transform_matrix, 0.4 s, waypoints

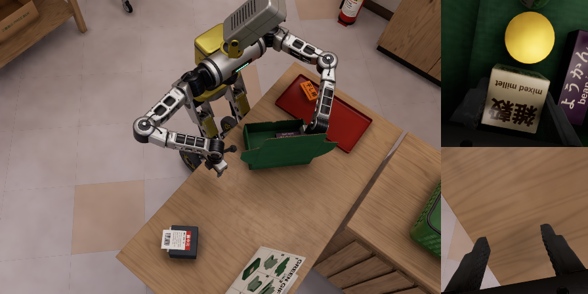R 336 -335 871, 0 0 -100, 100 0 0, 60. L 496 45 850, -12 -18 -98, -84 55 0, 56. Base. Camera 817 -807 2448, -31 32 -90, 65 76 5
right matrix: 0.002 1.000 -0.004 0.336 1.000 -0.002 0.000 -0.335 0.000 -0.004 -1.000 0.871; gripper: 0.060
left matrix: -0.535 -0.837 -0.117 0.496 -0.818 0.548 -0.176 0.045 0.211 0.002 -0.977 0.850; gripper: 0.056
base: 0.000 0.000 0.000

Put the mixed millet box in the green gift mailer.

right matrix: 0.002 1.000 -0.004 0.336 1.000 -0.002 0.001 -0.335 0.001 -0.004 -1.000 0.871
left matrix: -0.535 -0.837 -0.115 0.495 -0.818 0.547 -0.175 0.045 0.210 0.000 -0.978 0.837; gripper: 0.071
